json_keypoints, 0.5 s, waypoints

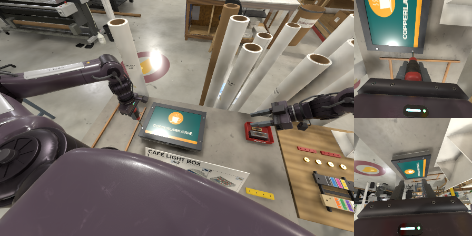R 517 -185 1176, -6 71 -71, -100 -8 1, 47. L 364 375 1100, 0 0 -100, -99 -14 0, 29. Base. Head 23 57. Camera 120 28 1634, 50 21 -84, 39 -92 0
{"right": {"points": [523.9, -269.7, 1260.4, 549.9, -182.4, 1175.4, 483.5, -187.7, 1175.8]}, "left": {"points": [363.6, 374.9, 1220.2, 339.7, 371.6, 1100.1, 388.3, 378.4, 1100.3]}, "base": [0.0, 0.0, 0.000], "head": [0.399, 0.999]}

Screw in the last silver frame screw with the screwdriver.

{"right": {"points": [524.5, -269.4, 1260.1, 550.5, -182.2, 1175.0, 484.1, -187.5, 1175.5]}, "left": {"points": [365.6, 374.3, 1220.0, 358.7, 366.8, 1100.0, 372.3, 382.0, 1100.0]}, "base": [0.1, 0.1, 0.000]}
